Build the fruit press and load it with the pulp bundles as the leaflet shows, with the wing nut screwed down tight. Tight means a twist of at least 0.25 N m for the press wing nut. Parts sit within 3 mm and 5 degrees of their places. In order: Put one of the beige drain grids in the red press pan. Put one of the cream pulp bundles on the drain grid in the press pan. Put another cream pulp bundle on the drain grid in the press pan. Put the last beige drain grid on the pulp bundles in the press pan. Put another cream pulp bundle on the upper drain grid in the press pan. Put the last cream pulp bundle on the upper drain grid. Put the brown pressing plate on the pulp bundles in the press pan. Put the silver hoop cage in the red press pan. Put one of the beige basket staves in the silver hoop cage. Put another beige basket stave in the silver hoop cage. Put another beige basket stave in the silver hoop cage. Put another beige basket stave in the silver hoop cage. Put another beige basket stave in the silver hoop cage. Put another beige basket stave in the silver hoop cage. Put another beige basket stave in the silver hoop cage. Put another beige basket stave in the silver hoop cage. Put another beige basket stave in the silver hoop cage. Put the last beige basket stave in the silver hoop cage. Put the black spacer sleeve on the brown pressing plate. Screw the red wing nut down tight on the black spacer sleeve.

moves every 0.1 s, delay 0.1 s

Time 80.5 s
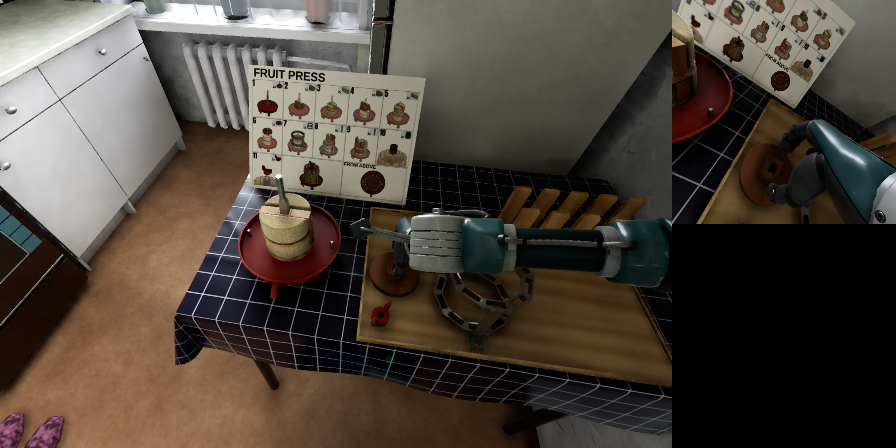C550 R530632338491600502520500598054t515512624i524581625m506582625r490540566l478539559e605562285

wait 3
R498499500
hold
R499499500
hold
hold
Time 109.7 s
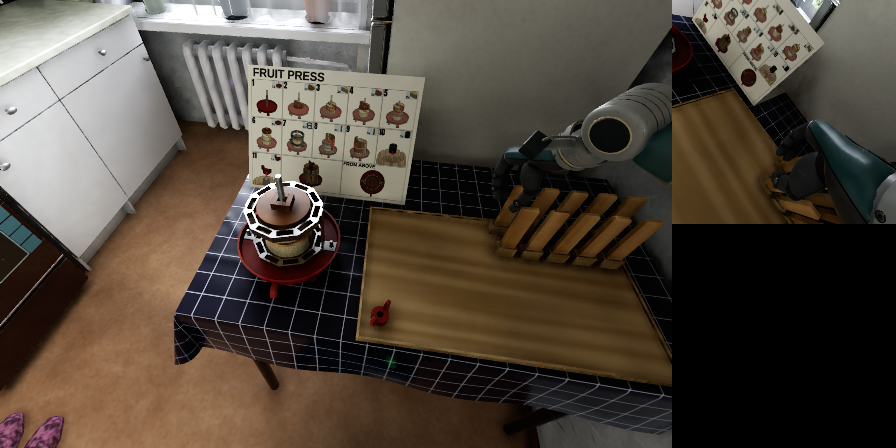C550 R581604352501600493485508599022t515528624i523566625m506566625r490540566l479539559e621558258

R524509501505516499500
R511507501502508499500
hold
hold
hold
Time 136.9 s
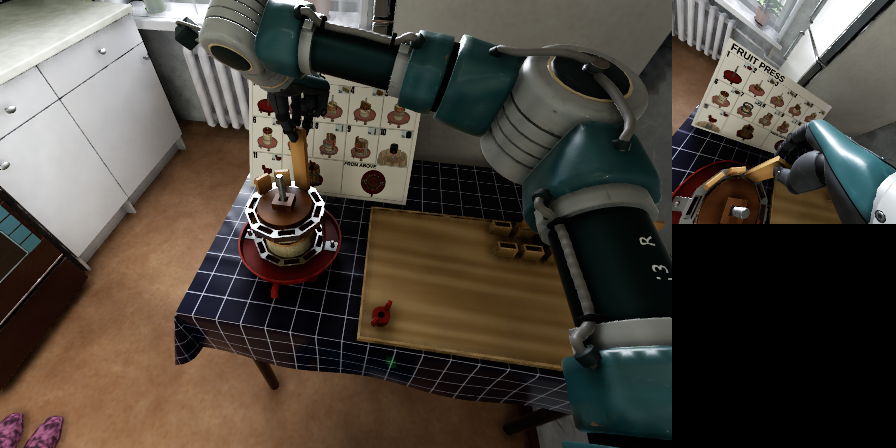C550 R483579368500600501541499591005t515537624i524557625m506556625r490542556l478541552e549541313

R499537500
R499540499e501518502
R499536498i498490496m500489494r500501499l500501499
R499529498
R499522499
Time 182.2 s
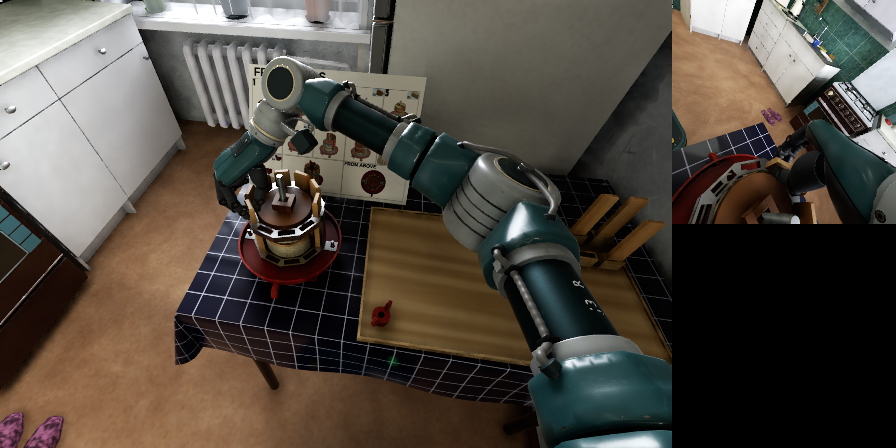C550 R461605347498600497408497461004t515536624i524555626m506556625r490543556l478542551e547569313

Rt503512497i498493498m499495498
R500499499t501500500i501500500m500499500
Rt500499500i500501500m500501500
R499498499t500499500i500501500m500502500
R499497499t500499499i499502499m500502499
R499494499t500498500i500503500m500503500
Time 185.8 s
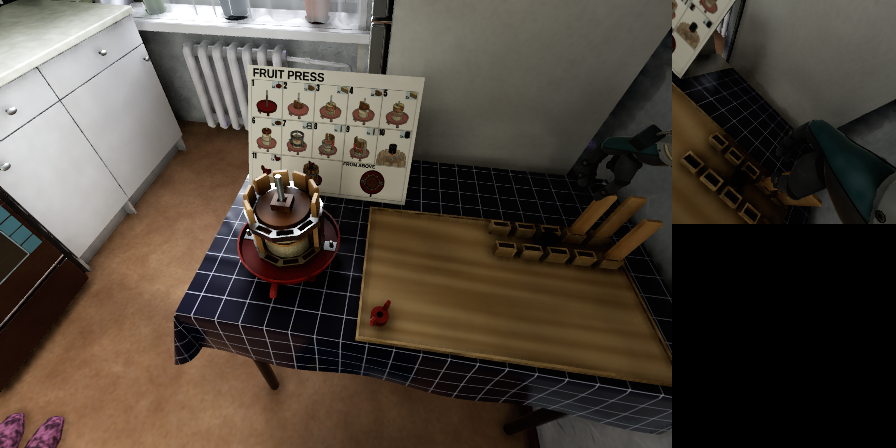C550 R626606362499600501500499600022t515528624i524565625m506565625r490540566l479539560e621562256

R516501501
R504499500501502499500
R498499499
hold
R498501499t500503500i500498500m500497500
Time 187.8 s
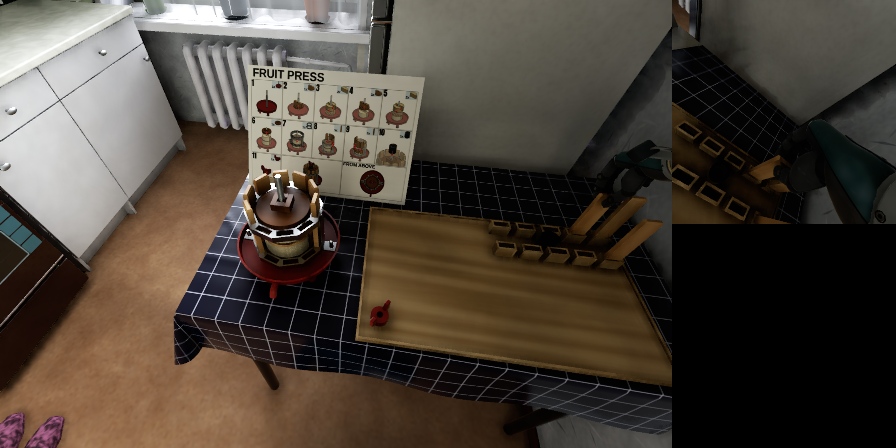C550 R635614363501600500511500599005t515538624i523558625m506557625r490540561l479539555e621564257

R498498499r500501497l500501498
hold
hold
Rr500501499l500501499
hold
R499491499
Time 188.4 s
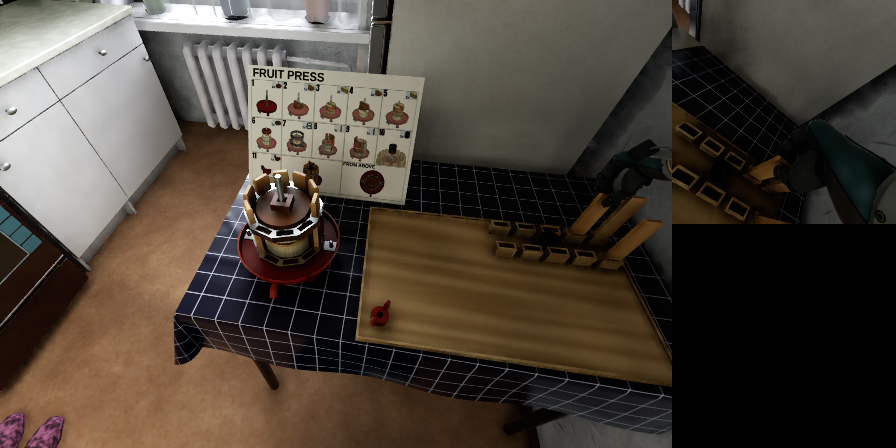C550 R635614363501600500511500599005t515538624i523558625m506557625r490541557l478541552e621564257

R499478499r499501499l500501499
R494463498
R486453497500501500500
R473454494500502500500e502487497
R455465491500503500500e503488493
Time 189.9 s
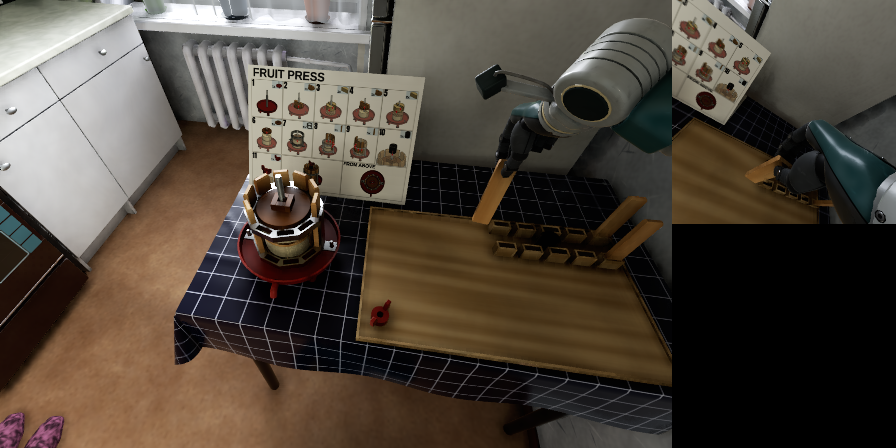C550 R566584351501600502527498596005t515538624i523558625m506557625r490543556l478542551e617558267

R435492488500504500500
R435491489500504500500
R435491489500504500500e462488543
R435491488500504500500e460473538
R436491487500504500500e456458532
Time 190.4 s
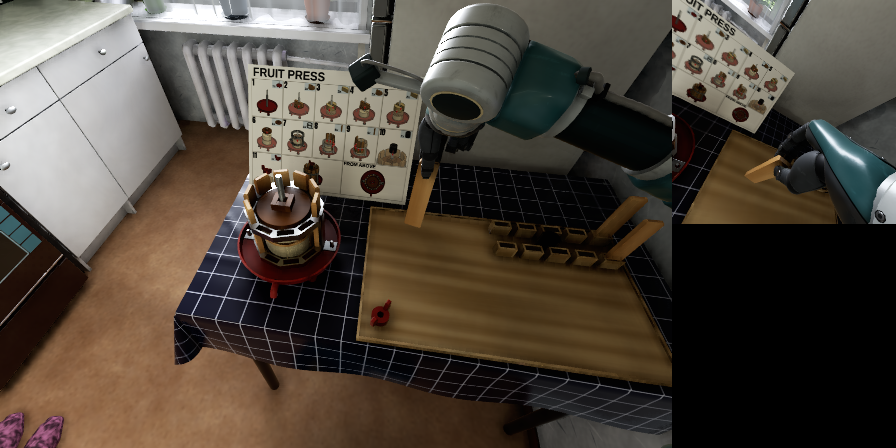C550 R531580344500600502534498594005t515538624i523558625m506557625r490543556l478542551e601553290

R436491488500504500500e451449526
R436491489500504500500e445444519
R435491489500504500500e440449514
R438492491500504500500e439458509
R442494494500503501500e443474507
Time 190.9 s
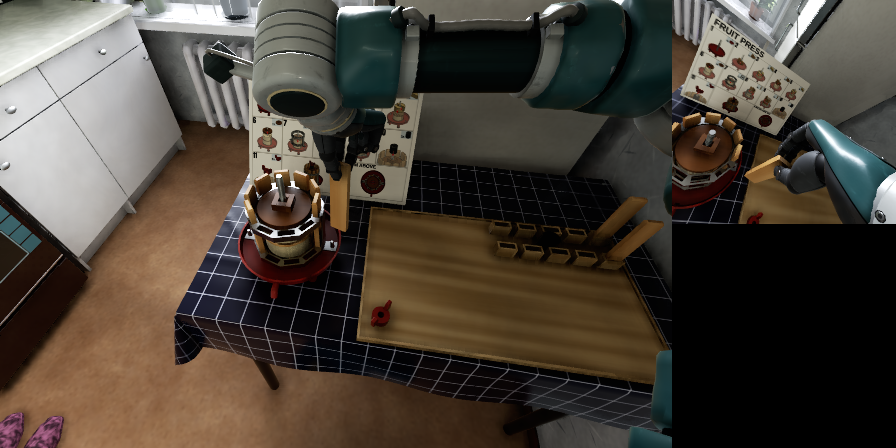C550 R497575338501600502541498591005t515538624i523558625m506557625r490543556l478542551e572527303

R446496498e447490508
R449498502500501500500e450500508
R455500504e456502505
R464503504
R478503503
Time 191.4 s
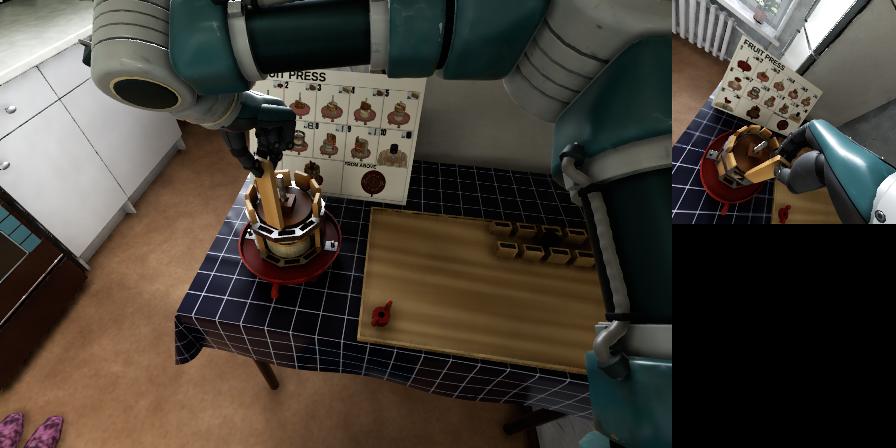C550 R471574339501600501544498590005t515538624i523558625m506557625r490543556l478542551e544520306

R491502501501500501500
hold
hold
hold
hold
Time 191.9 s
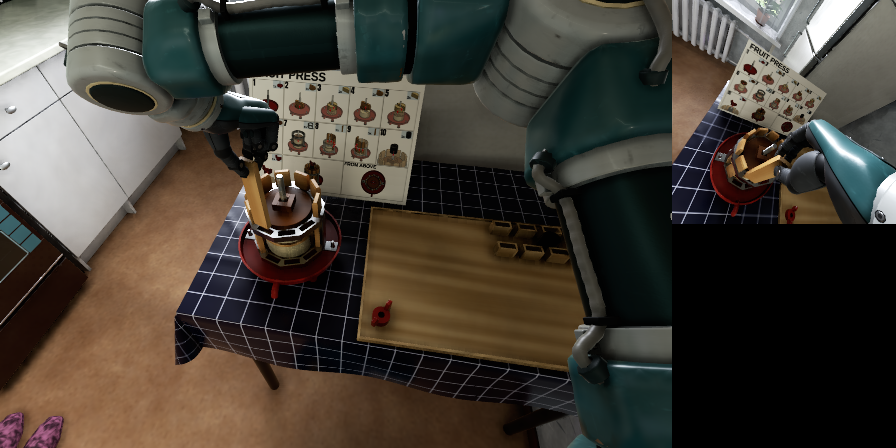C550 R467575340500600502544498590005t515538624i523558625m506557625r490543556l478542551e538521307

Rt501518493
R500500499
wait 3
R500503499500498499500
R500507499501496499500
R500511499501497499500
R500511498
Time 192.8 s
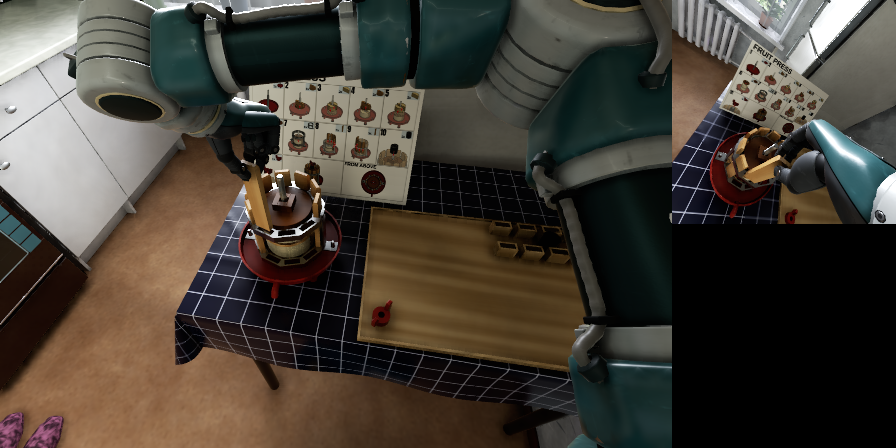C550 R467577340501600503540497591005t515537624i523558625m506557625r490543556l478542551e539522307

R499507498
hold
hold
hold
R500513499
R500527499
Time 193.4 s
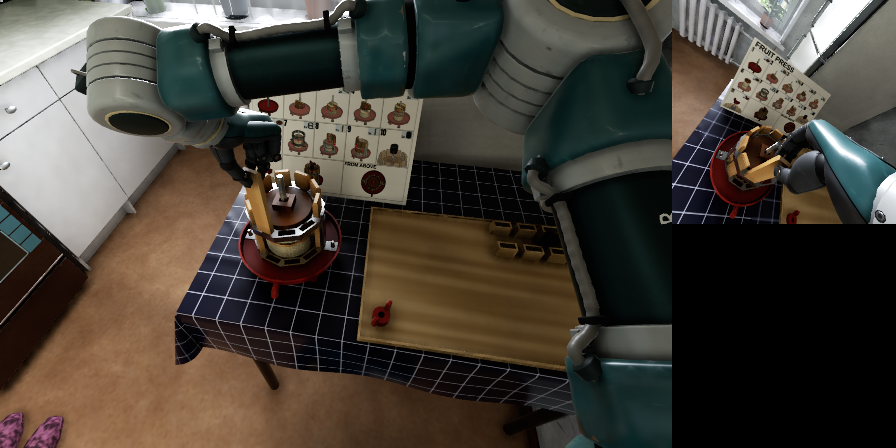C550 R467580340502600503540497592005t515537624i523558625m506557625r490543556l478542551e539524308

R499537500
R499540499e496518506
R499536498
R500528499
R500522499
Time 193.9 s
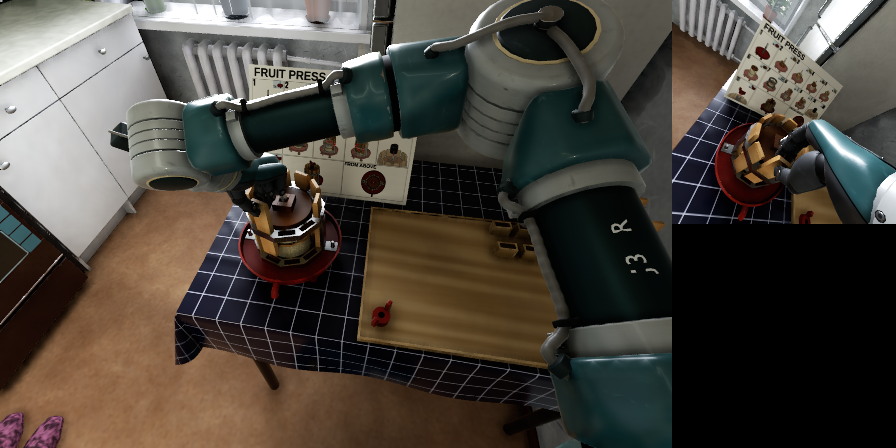C550 R467598340502600503540497592005t515537624i523558625m506557625r490543556l478542551e537532311

R500518499e500516504
R500509499e501512503
R500503499
hold
hold
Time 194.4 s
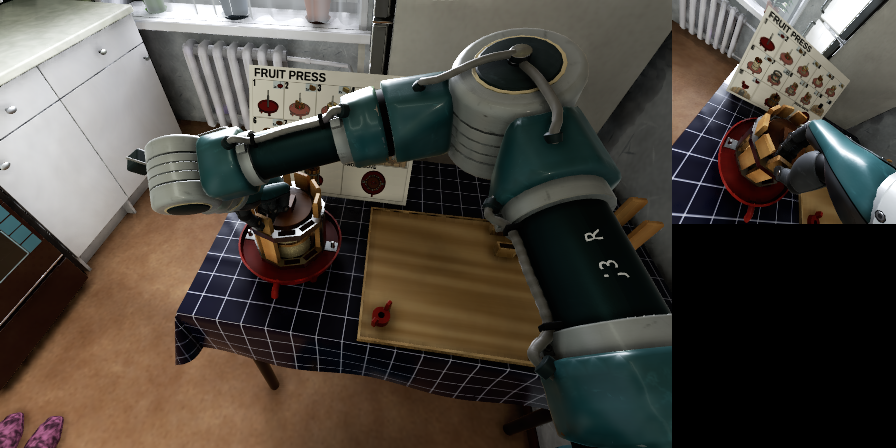C550 R467606340502600503540497592005t514537624i523558625m506557625r490543556l478542551e537538312

R499500499t500509497i499495498m500495498
Rt500499500i500499500m500499500
R500499499i500501500m500501500
R500498499t500499500i500502500m500502500
R500498499t500499500i500503500m500503500
R499495499t500498500i500503500m500503500
R499488499t500493500i500507500m500507500r500499504l500498503
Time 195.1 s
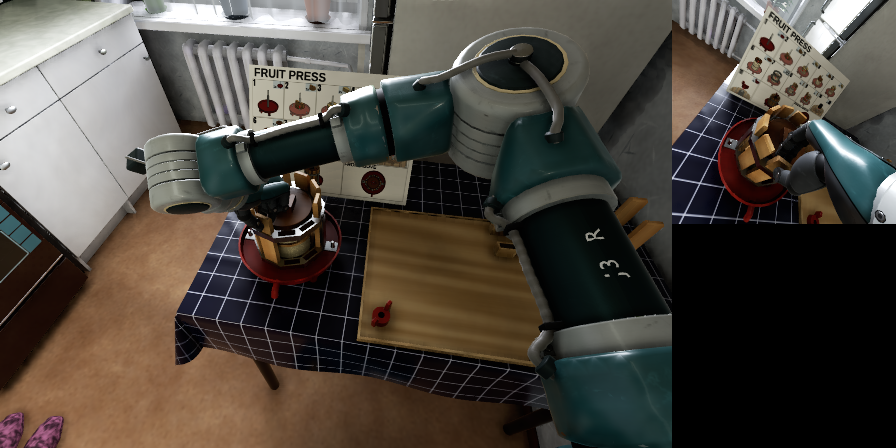C550 R467605340502600503540497592010t514535624i523560625m506559625r490543556l478542551e537538312

R500480499i500505500r500499503l500499503
R500476499t501495500r500498507l501498506
R500478499i501501500r500499504l501500504
R500487499l500500503
R499495499r500500502l500500502
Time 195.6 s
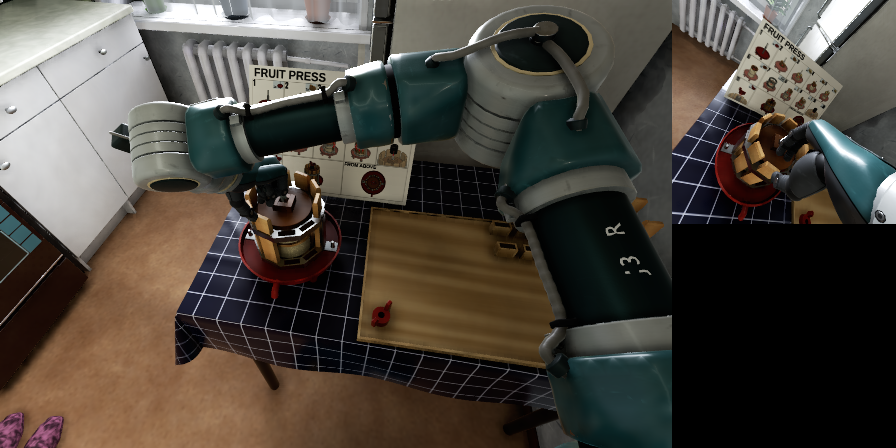C550 R467596340502600503540497592023t515528624i523566625m506566625r490541562l478540556e538534311

Rr500499503
Rr500500502
R501499499i500501500r500500502l501499502
R510493499500499500500t500504499i500499500m500498499r500500501l501499501
R522488500t500501500m500499500r500500501e524491497
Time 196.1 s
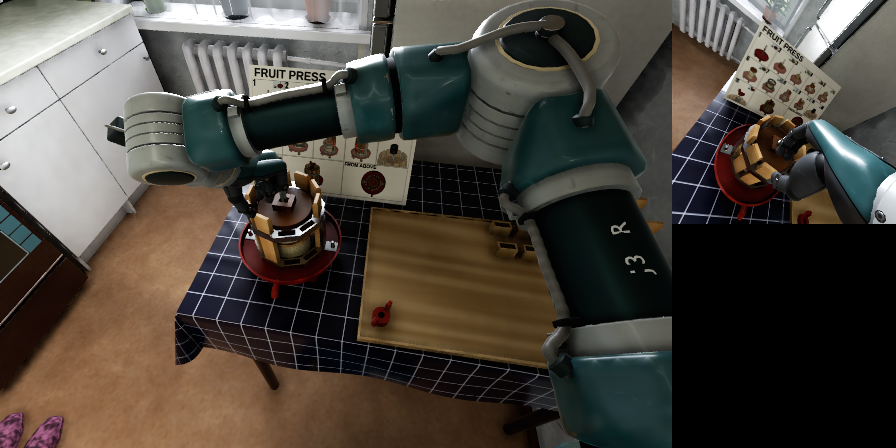C550 R467595340502600503540497592023t515528624i524566625m506566625r490540565l478540559e538533311

R540493500500498500500t500503500m500498500e541491495
R556500500500497500500t500506499i499497499m500497499r500501498l500500498e557498493
R565504501499497500500t500499500i500500501m500501500r500500501l500500501e566502488
R566505501499497500500i500501501r500500501l500500501e567504482
R565505500499497500500e566506476
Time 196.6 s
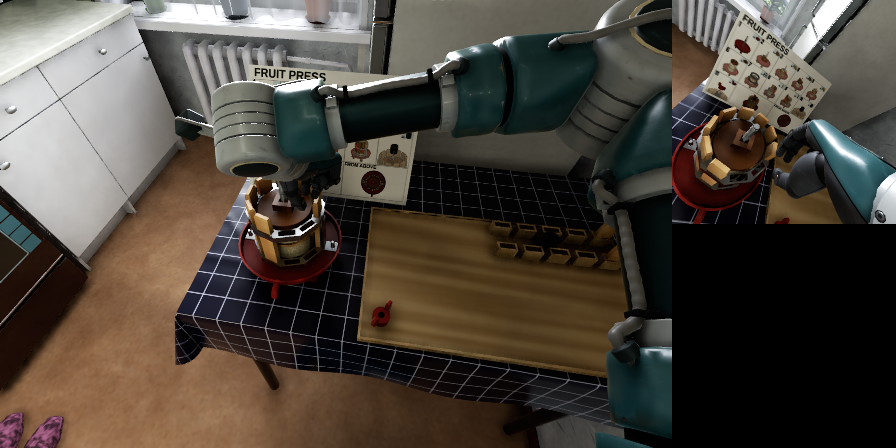C550 R491593340501600503536497593016t515533623i523564625m506563624r490540565l479539558e562530308

R564505500500497500500t500498501e565507470
R564504501500497500500e561510465
R564504501499497499500e558512460
R564505500499497499500e554514455
R564505500500497500500e550517450
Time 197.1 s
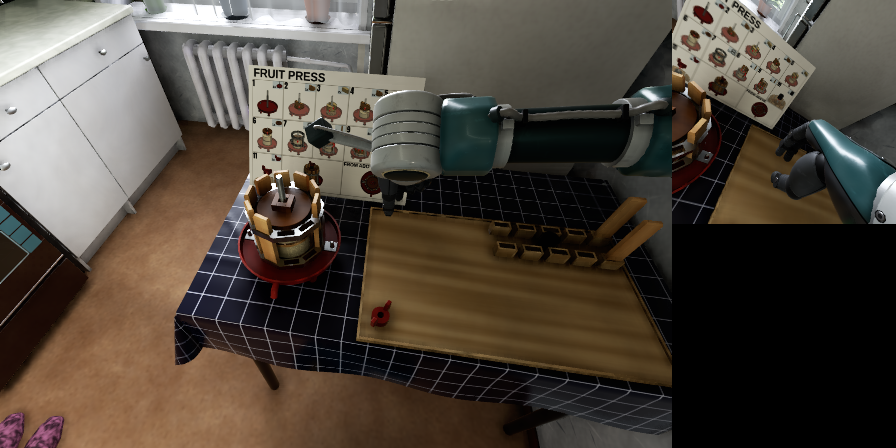C550 R526595342501600502531498595022t515528625i524565626m506565625r490540566l479539560e596535291

R565505501500497500500e544516447
R564505501500497500500
R564504501500497500500
R564504501500497500500
R564504501500497500500
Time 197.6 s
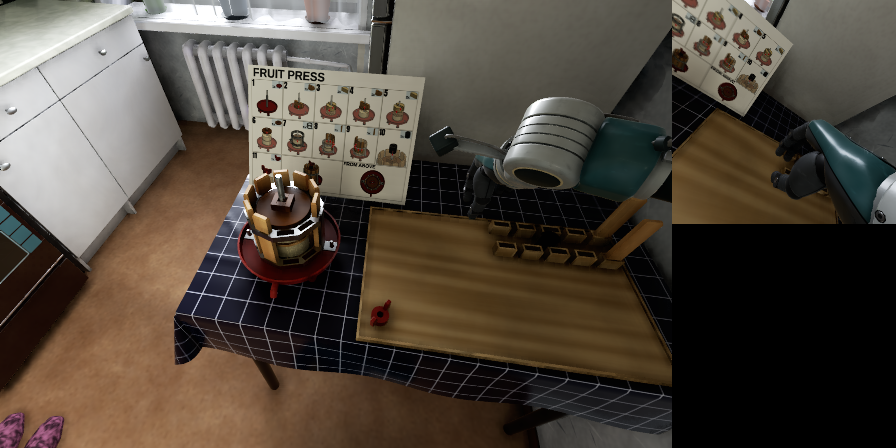C550 R561598343500600502525498597022t515528625i524565626m506565625r490540566l479539560e618544264

R564504500500497499500
R565505500500497499500
R565505501500497500500
R564504501500497500500
R564504501500497500500
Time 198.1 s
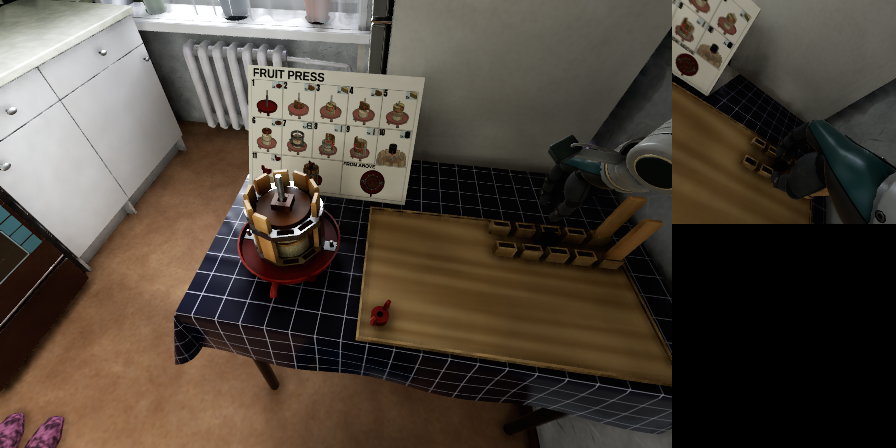C550 R597601344501600501519499598022t515528625i524565626m506565625r490540566l479539560e625552243

R564504501500496500500
R564504501500496500500
R563504501500497499500
R559504501500497499500e499496508
R545507500e498496510
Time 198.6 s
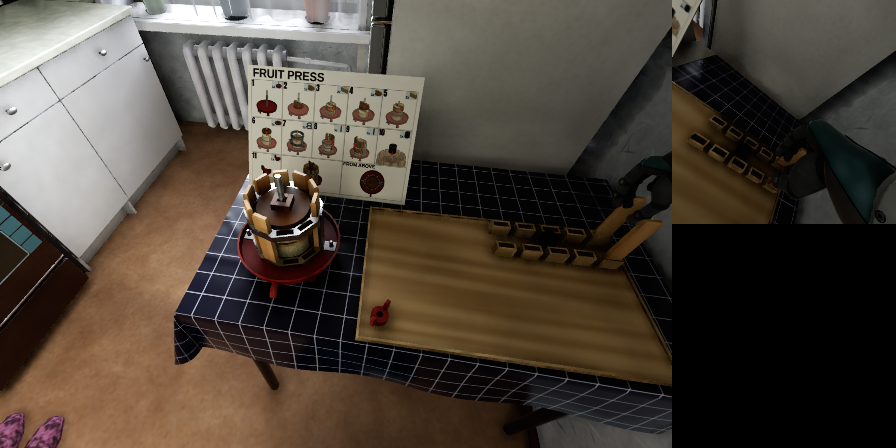C550 R632604346500600500513500599022t515528625i524565626m506565625r490540566l479539560e625555239

R529509500501499499500e498498508
R513507499
hold
hold
hold
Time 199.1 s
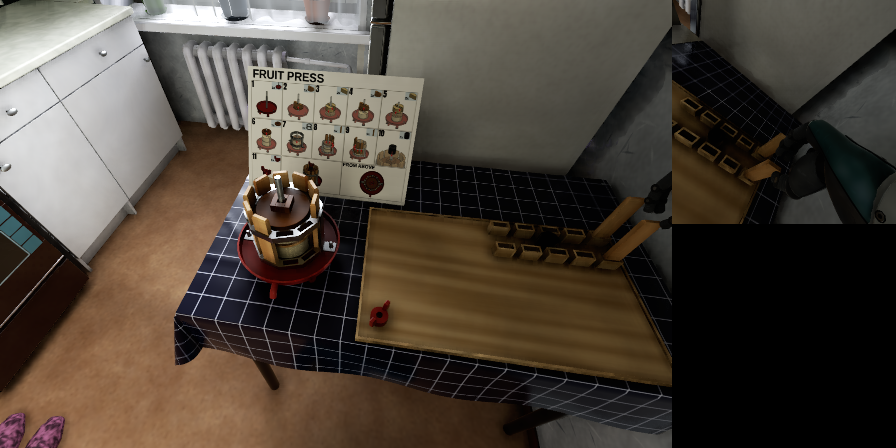C550 R646608346500600501511499599022t515528625i524565626m506565625r490540566l479539560e625554241

hold
hold
R498499499
R497499499
hold
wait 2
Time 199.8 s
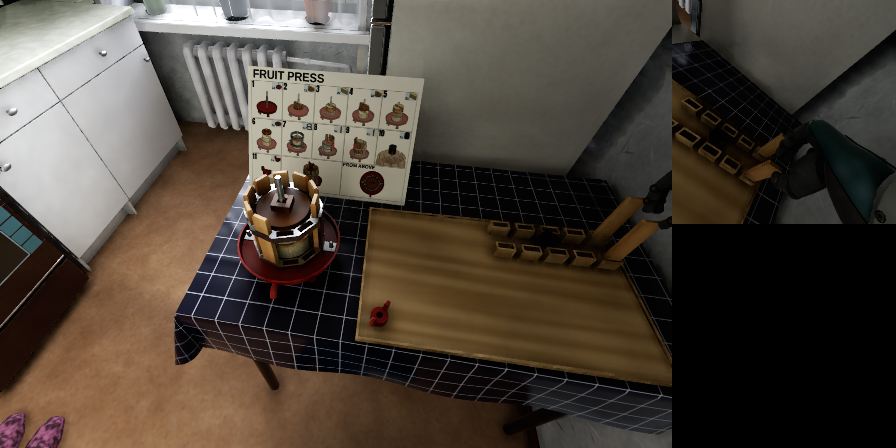C550 R646608346501600501511499599022t515528625i524565626m506565625r490540566l479539560e625554241

R499506499t500506500i500493500m500496501
R499513499500499500500
R499516499t500506500i500493500m500495500
R499514499500500500500t500505499i500493499m500494499
R498508499t500505500i500493500m500494500
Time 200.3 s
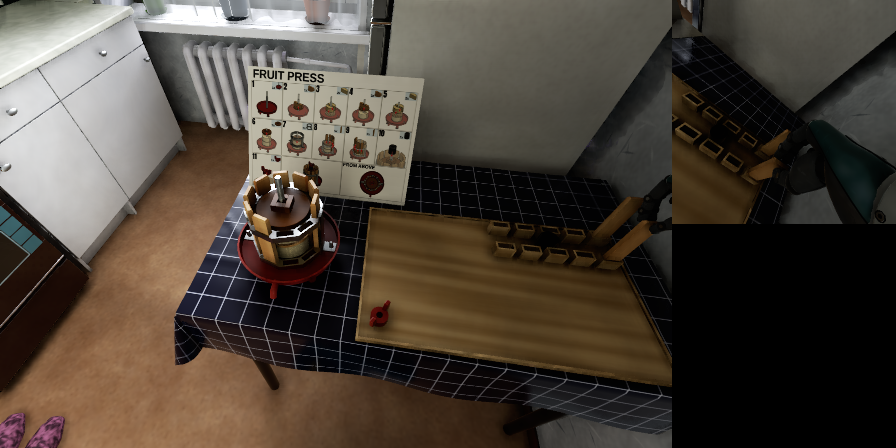C550 R646613346501600501511499599010t515534625i524558626m506561626r490540566l479539560e625555242

Rt500500499i500498500m500495500
Rt500504498i499496498m500499499
Rt501513496i498493497m500496497r500500498l500500498
Rt502521493i498490496m500494496r500500497l501500497
R499498499t503522492i497489496m500492496r500500497
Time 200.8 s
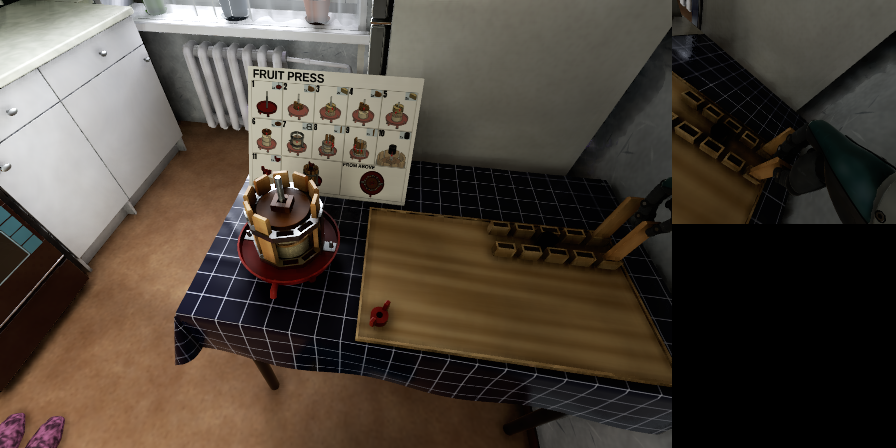C550 R646615346501600501511499599006t515536624i524556626m506557625r490540565l479539559e625555242

Rt503521492i497487495m499491496r500500497l501501497
Rr500500497
Rr500500497l500500498
Rm500491496r500500497l500500498
hold
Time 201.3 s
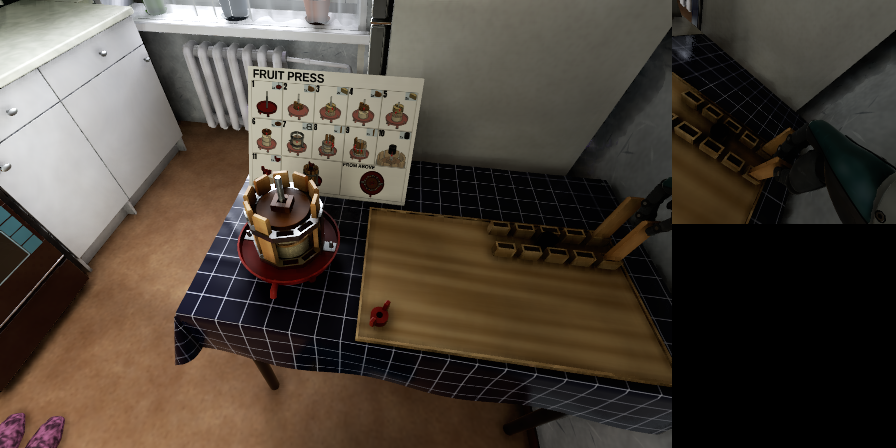C550 R646615346501600501511499599005t515536624i524556626m505557625r490540561l479540555e625555242

R499498499r500501497l500501498
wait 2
Rr500501498l500501498
hold
R498491499
R498477499r499502499
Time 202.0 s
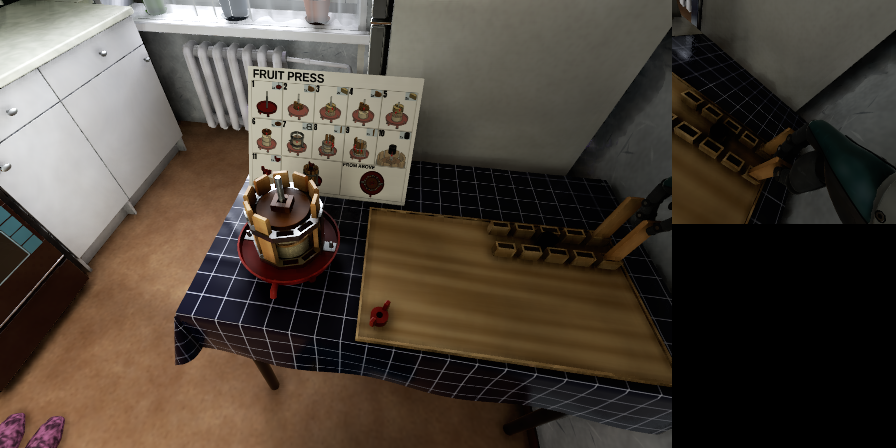C550 R646615346501600501511499599005t515536624i524555626m506557625r490542556l478541551e625555242

R491463498
R479455498500499500500
R462460497500498500500
R445474497500497500500
R435486497500497500500
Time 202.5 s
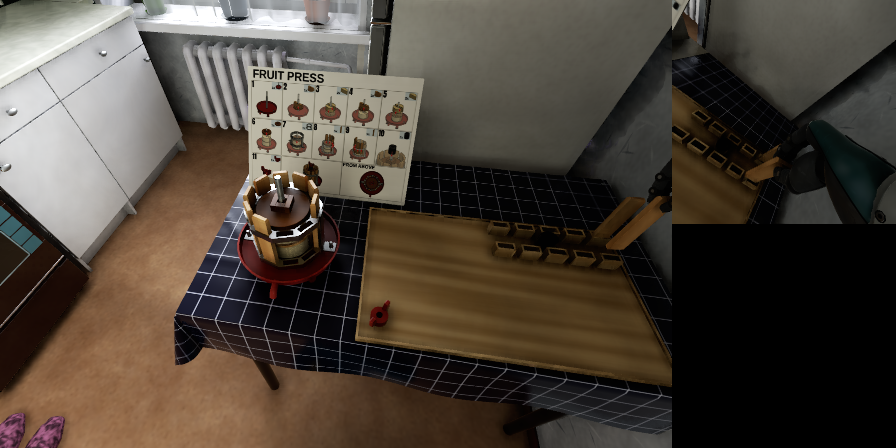C550 R638597346500600501510499600005t515536624i524555626m506557625r490543556l478541551e625554239

R432490497500497500500
R432490497499496500500
R432490497499496501500
R432491497500496501500
R432490497500497500500e496487517
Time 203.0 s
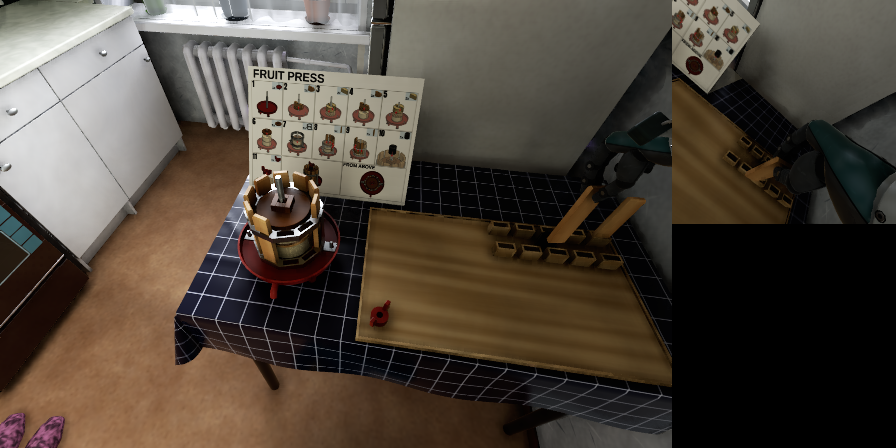C550 R603591344501600501503499600005t515536624i524555626m506557625r490543556l478541551e625553241

R433490497500497500500e495482522
R433488497501497500500e492481527
R432491496500496501500
R433490497500496500500
R433491497500496500500
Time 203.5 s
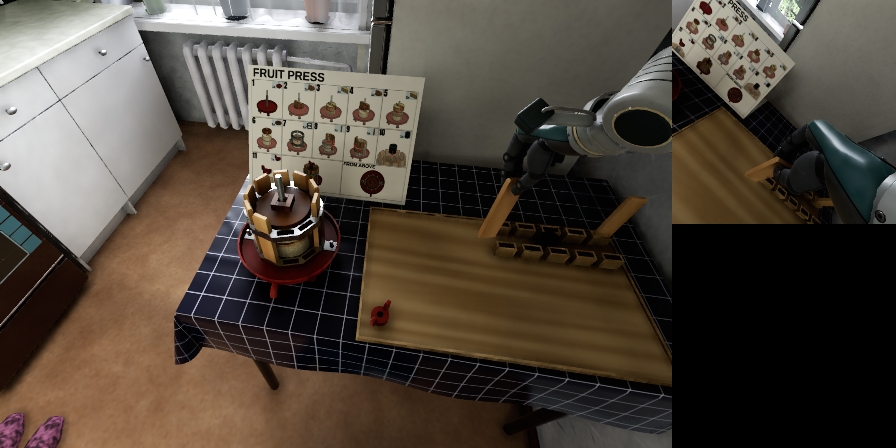C550 R566585343500600502497498600005t515536624i524555626m506557625r490543556l478541551e621544254

R432490497500497500500e477477541
R432490497500497501500e472475541
R432490496501497501500e467476541
R433490496501496500500e462478541
R433490497500496500500e457480540
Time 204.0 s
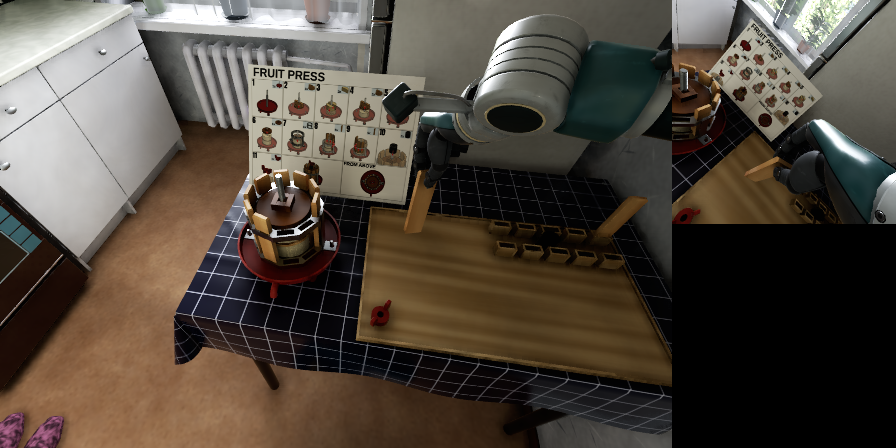C550 R530580341500600502491498600005t515536624i524555626m506557625r490543556l478541551e607531277

R432490497500497500500t504521492e451481538
R433490497501497500500e449483533
R434490497501496501500e448485528
R436492496500497501500e448488524
R445495496500498500500e453492519
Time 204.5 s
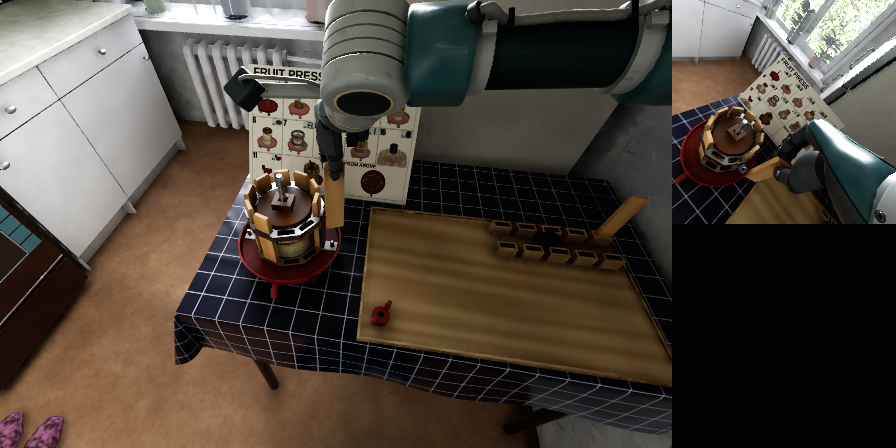C550 R495575339500600503484497599005t515536624i524555626m506557625r490543556l478541551e581521296

R459500496501499500500e464497513
R476502496e479500508
R491502497e492501503
hold
R500500499
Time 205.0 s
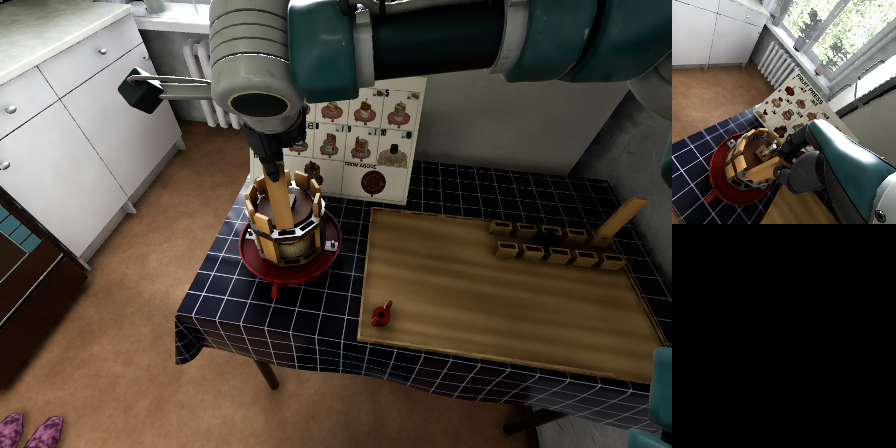C550 R477575338500600503483497598005t515536624i524555626m506557625r490543556l478541551e564518302

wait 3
R499500499
hold
hold
R499503500500504499500
R499507500500507499500
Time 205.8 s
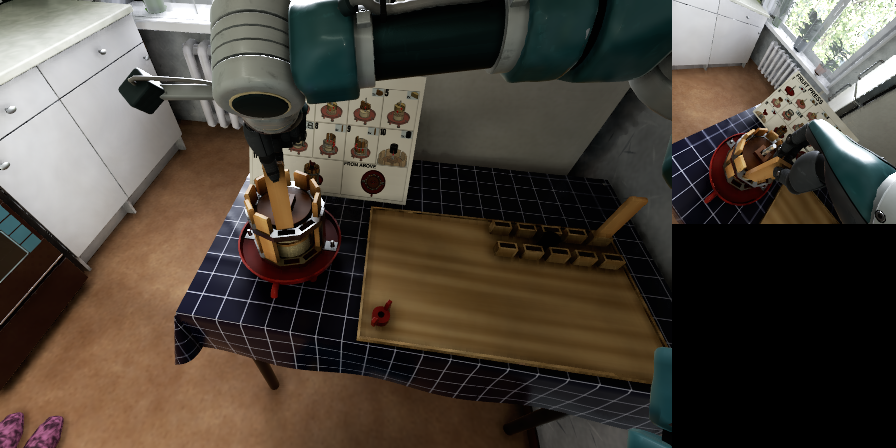C550 R477575338499600503483497599005t515536624i524555626m506557625r490543556l478541551e564518302

R499510500500505499500
R499511499
R499507499
hold
hold
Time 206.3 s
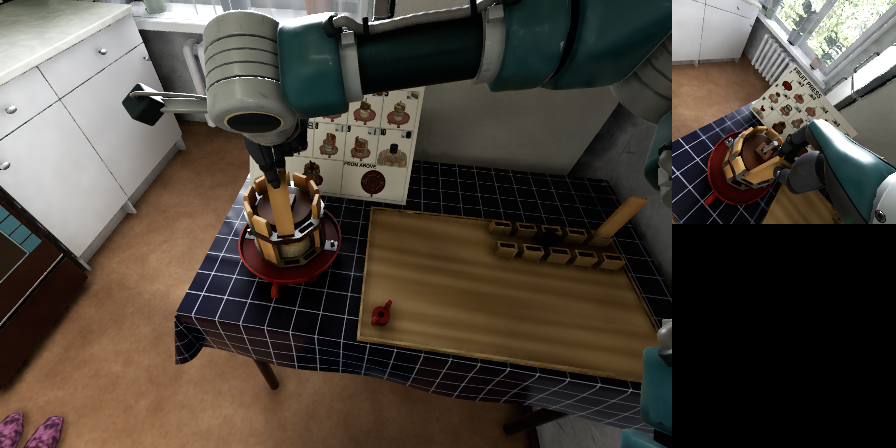C550 R477579338500600503489497599004t515536624i524555626m506557625r490543556l478541551e562519303

R500500499
R500496499
R499491499
R499488499
hold
R499497499
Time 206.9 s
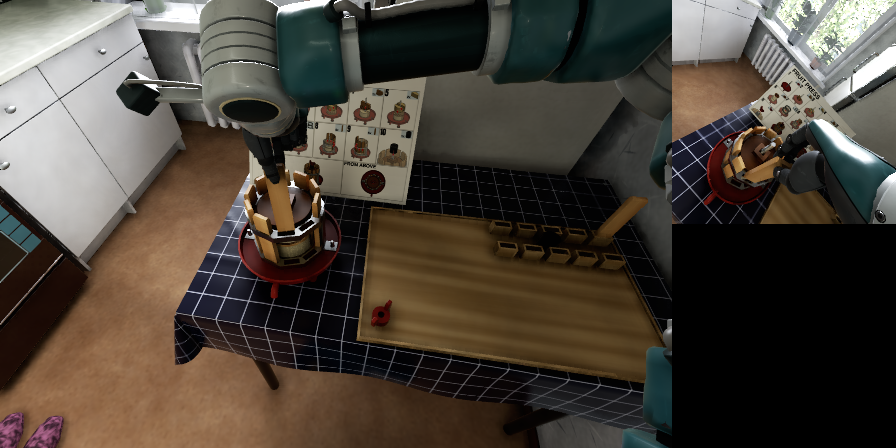C550 R477576338501600503489497599005t515536624i524555626m506557625r490543556l478541551e562518303

hold
hold
hold
R498503497500501500500
R498506496501501501500
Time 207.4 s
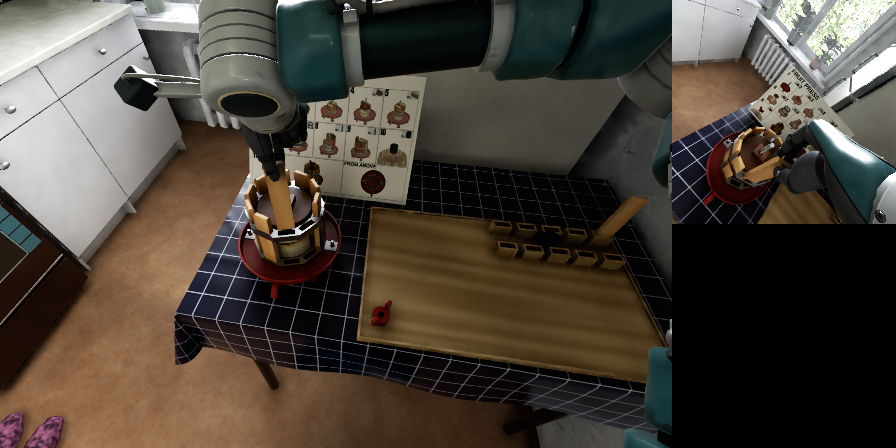C550 R477575338501600503489497599005t515536624i524555626m506557625r490543556l478541551e562518302

R498510497
R499511499
R499508499
hold
hold
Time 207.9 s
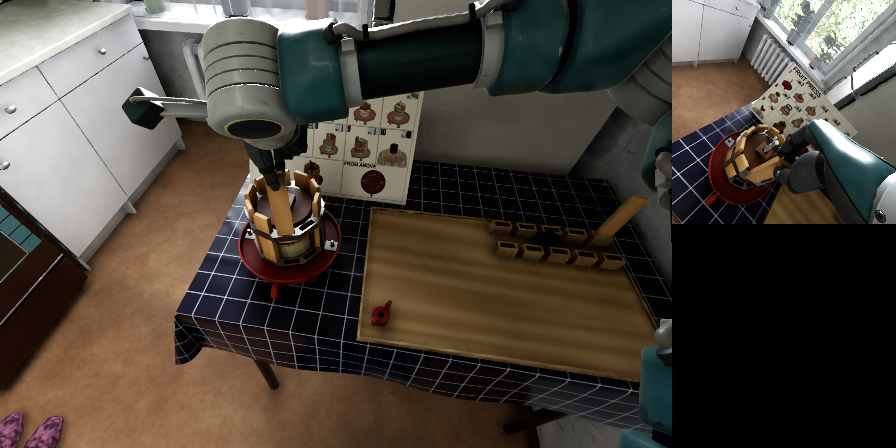C550 R477580338500600504490496599005t515536624i524555626m506557625r490543556l478541551e562520304

hold
R499512499e498503502
R499527500e497508505
R499537500e496517509
R500540500e497522510
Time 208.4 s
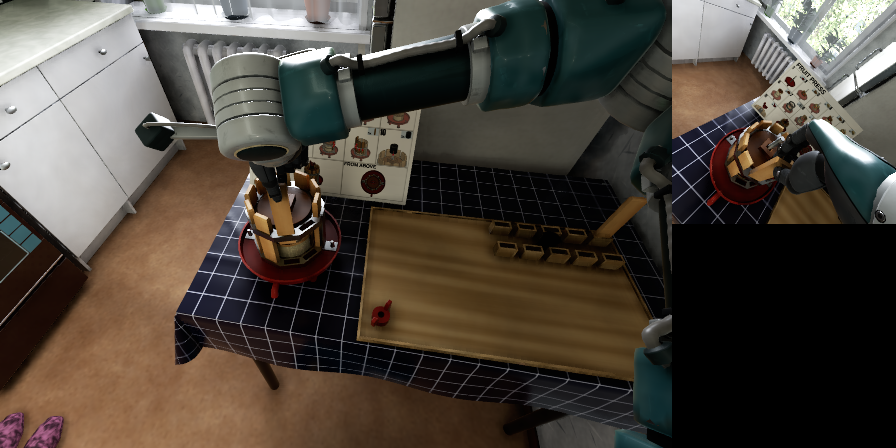C550 R477587338500600504490496599005t515536624i524555626m506557625r490543556l478541551e561521305

R500536500e497519508
R500529499
R499522499
R499517499
R499509499
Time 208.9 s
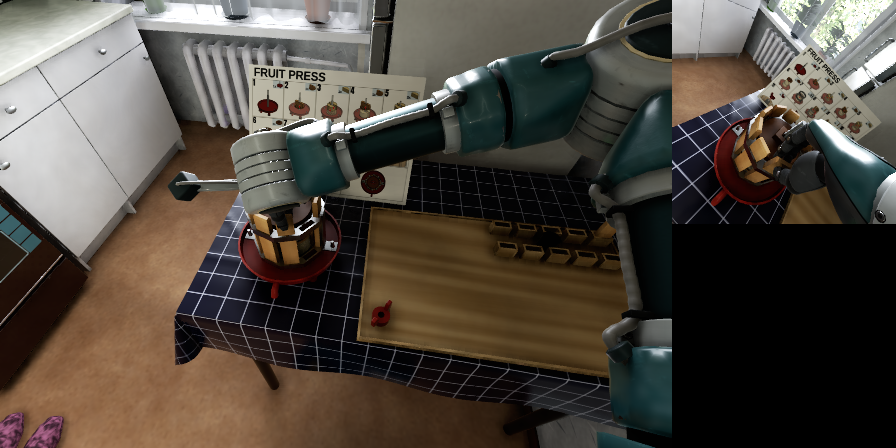C550 R477604338500600503490497599005t515536624i524555626m506557625r490543556l478541551e559531308

hold
hold
Rt505521492
Rt504516495i498490497m500493497
Rt501506499i499497499m500498499
Rt499500500i500501500m500501500
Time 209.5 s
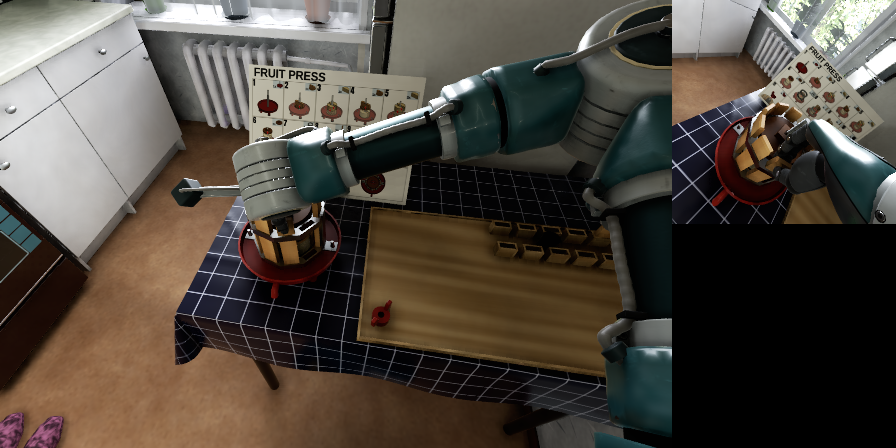C550 R477605338500600504490496599005t515536624i524556626m506557625r490543556l478541551e559532309

R499499500t499499500m500501500
Rt500498500i500502500m500502500
R499498499t500498500i500502500m500502500
R499494499t500495499i500507499m500505499r500499501l500499501
R501484499t500494499i500508499m500506500r500499502
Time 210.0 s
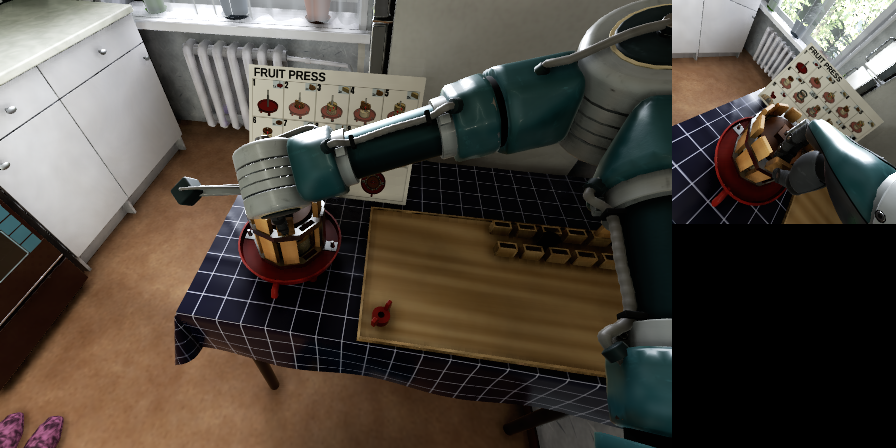C550 R477605338500600503490497599010t515533625i524558626m506559625r490543556l478541551e559532309

R506475500t500496499r500498506l500499504
R524478502500501500500t500498500r500499504e525489489
R545489504499502500500i499500500r500499507l501499506e542493483
R559497506499502500500e553501478
R563502507500502500500r500499504l501499504e556507474
